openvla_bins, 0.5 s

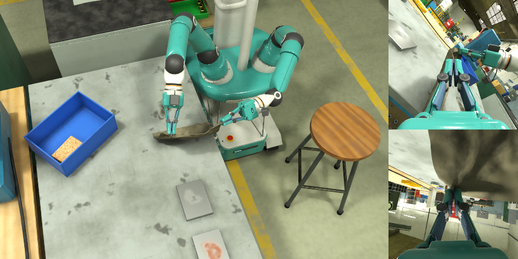R -83 1 1434, -6 99 10, 98 4 21, 2. L 112 -31 1472, -84 40 -37, -30 -91 -30, 2. Camera 2222, 1 -56 -83

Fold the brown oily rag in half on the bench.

125 94 97 106 133 133 2 125 94 99 96 132 113 0
